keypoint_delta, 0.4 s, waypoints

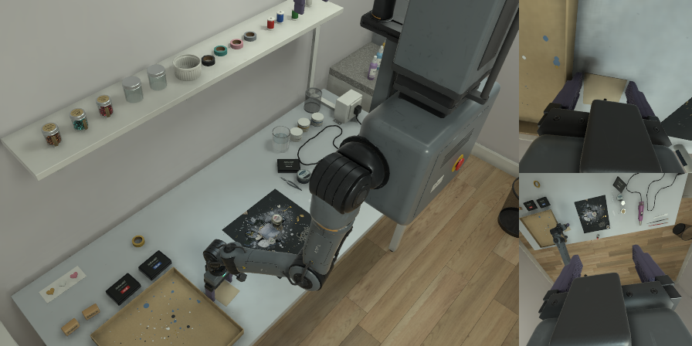R 152 598 1221, 0 100 0, 70 0 72, 94. L -112 1452 844, 0 100 0, 59 0 81, 82. Base. Camera 1464, 1 72 69, 100 -2 0

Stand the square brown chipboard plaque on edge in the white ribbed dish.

R500500500 L500501500497500496503500504 B500500500
